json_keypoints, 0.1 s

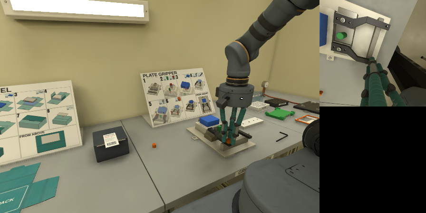R 333 -166 916, 0 0 -100, -46 -89 0, 18. Base. Camera -21 238 1222, 88 -34 -34, -38 -93 -4
{"arm": {"points": [333.2, -166.3, 1036.2, 342.3, -149.4, 916.2, 324.5, -183.4, 916.2]}, "base": [0.0, 0.0, 0.000]}

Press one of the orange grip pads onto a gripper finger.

{"arm": {"points": [333.3, -166.3, 1036.8, 344.7, -144.5, 916.8, 321.8, -188.1, 916.8]}, "base": [0.0, 0.1, 0.000]}
